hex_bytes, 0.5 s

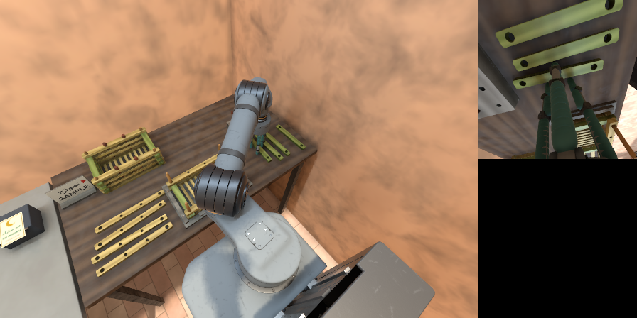R 89 844 696, 0 100 0, 89 0 -45, 46. Base. Camera 861, 0 80 59, 100 0 0

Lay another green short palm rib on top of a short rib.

8058017FF800800800FD0800800800
